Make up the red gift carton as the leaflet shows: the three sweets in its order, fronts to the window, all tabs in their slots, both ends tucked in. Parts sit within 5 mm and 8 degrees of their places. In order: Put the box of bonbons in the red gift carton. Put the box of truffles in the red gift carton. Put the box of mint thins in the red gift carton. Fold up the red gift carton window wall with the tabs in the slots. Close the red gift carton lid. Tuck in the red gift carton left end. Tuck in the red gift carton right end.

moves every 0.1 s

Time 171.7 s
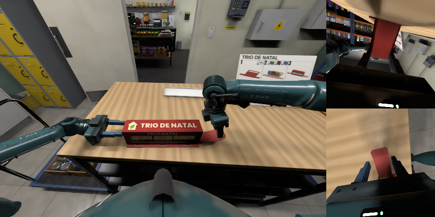C541 R559595323535594499500499400060e609536293 L461593322600507501499500600049e374564258 E500541

hold
hold
hold
R504500500500500501460
R508499500500500502460
R515498500500500503460
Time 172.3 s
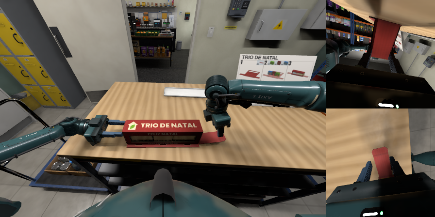C541 R561595323533594499500498400046e610536292 L461593322600507501499500600049e374564258 E500541

R520498500500499505460
R523501500500500506463
R523505500500500505500
R520510500500500505500
R518514500500500505500
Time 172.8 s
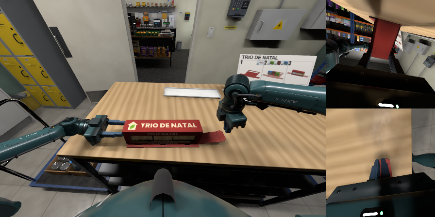C541 R572597323525597499501498400001e620538281 L461593322600507501499500600049e374564258 E500541

R513517500500500504500
R508518500500500503500
R504517501500500503500
R503515501500500503500
R500513500
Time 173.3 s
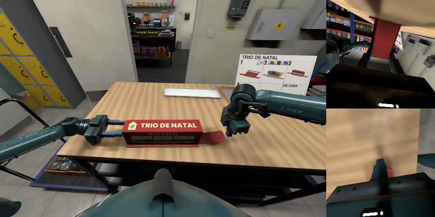C541 R576606323518598498501498400000e624542276 L461593322600507501499500600049e374564258 E500541

R497510499
R495505499
R494501500
R494500500500500499500
R494500500500500498500
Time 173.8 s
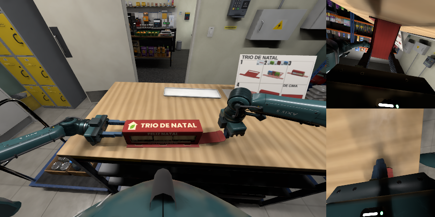C541 R574609323518598499501498400000e623543278 L461593322600507501499500600049e374564258 E500541

R495499500500500497500
R495498500500500497500
R495497500500500497500
R495496500500500497500
R495495500500500497500
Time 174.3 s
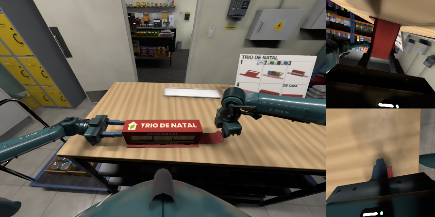C541 R571608323523597499501498400000e620542282 L461593322600507501499500600049e374564258 E500541

R494495500500500497500
R494495500500500497500
R495496500500500497500
R495496500e494494507 Le500500501
R494496500500500498500
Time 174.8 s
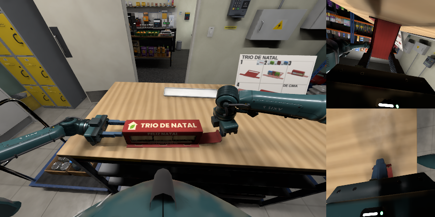C541 R569605323529596499501498400000e617541285 L462593322600507501499500600049e374564258 E500541

R494495500
R494496500500500498500
R496497500
R498498500
R499499500
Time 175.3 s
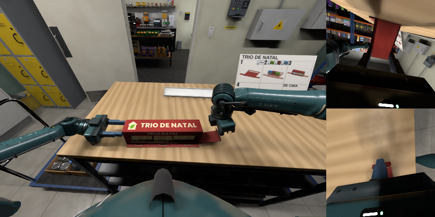C541 R566603323531595499501498400000e615539288 L461593322600507501499500600049e374564258 E500541

hold
hold
R499498500
R498496500500500501500
R496493500500500502500
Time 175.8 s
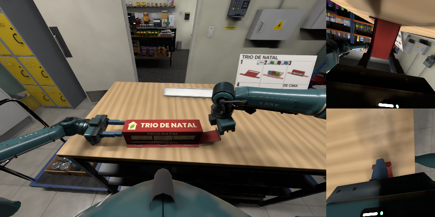C541 R566602323531595499501498400000e615539288 L461593322600507501499500600049e374564258 E500541

R494490500500500503500
R493489500500500503500
R492490500500500504500
R491490500500500504500
R491490500500500505500
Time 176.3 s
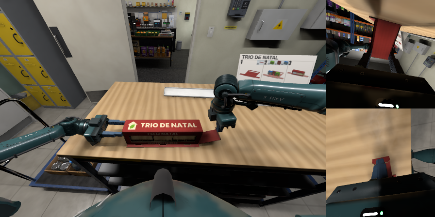C541 R561596323524597499501499400000e615537288 L461593322600507501499500600049e374564258 E500541

R491491500500500505500
R491492500500500506500
R490493500500500506500
R490494500499500505500
R489494500499500505500
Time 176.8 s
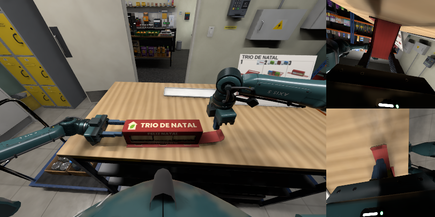C541 R556592323515599498501498400000e615536287 L461593322600507501499500600049e374564258 E500541

R489495500500500505500
R489496500500500504500
R490497500500500504500
R491498501500500503500
R493499500500500503500
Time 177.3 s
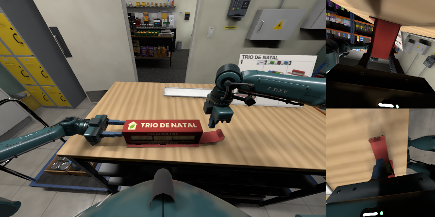C541 R551590323508600498501498400000e614536288 L461593322600507501499500600049e374564258 E500541

R493499500500500503500
R493499500500500503500
R494499500
R497499500500500501500
hold
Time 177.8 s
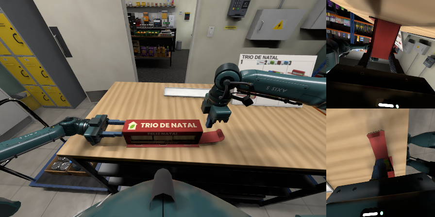C541 R548590323504600498501498400000e613536289 L462593322600507501499500600049e374564258 E500541

R500500500
hold
hold
R503500500500500502500
R509501500500500504500
R517503500500500509500
